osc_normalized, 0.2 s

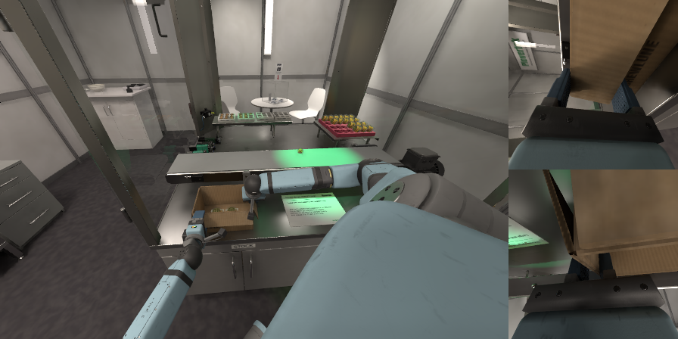R 499 -499 756, 32 -34 -88, 71 71 -2, 18. L 584 -271 749, 70 -70 -17, -12 12 -98, 66. Camera 125 -67 1318, 53 -63 -57, -76 -65 0

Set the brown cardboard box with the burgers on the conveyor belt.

[-0.002, -0.001, 0.021, 0.000, 0.000, 0.000, 1.00, 0.001, 0.001, 0.016, 0.000, 0.000, 0.000, -0.18]
